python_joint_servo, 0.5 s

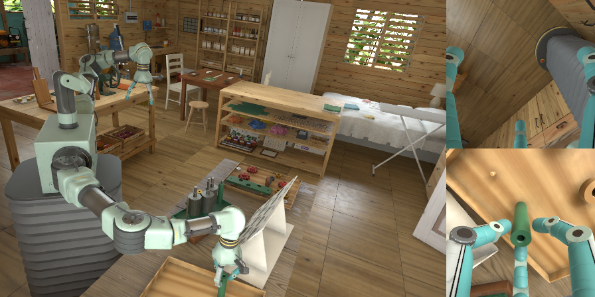R joints 89 64 -92 72 -123 106 -12, 510 -523 106, 0 0 -100, -97 23 0, 32, tips 0 -22 147, 22 13 146, -21 12 147. L joints -2 122 27 100 -102 134 -90, 329 438 414, 0 0 -100, 44 -90 0, 142, tips 0 82 147, 71 -41 147, -71 -41 147. Torso joints 427. Base. Camera 216 -1167 910, 32 84 -43, 95 -30 10
right.servo_j([1.562, 1.119, -1.598, 1.263, -2.155, 1.853, -0.208])
right.gripper.move(0.032)
right.move_thumb(0.000, -0.022, 0.147)
right.move_index(0.022, 0.013, 0.146)
right.move_middle(-0.021, 0.012, 0.147)
left.servo_j([-0.030, 2.127, 0.471, 1.738, -1.787, 2.331, -1.571])
left.gripper.move(0.142)
left.move_thumb(0.000, 0.082, 0.147)
left.move_index(0.071, -0.041, 0.147)
left.move_middle(-0.071, -0.041, 0.147)
torso.move(0.427)
base.move(0.000, 0.000, 0.000)

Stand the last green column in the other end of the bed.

right.gripper.move(0.020)
right.move_thumb(0.000, -0.018, 0.146)
right.move_index(0.016, 0.010, 0.146)
right.move_middle(-0.014, 0.008, 0.147)
base.move(0.000, 0.000, -0.001)
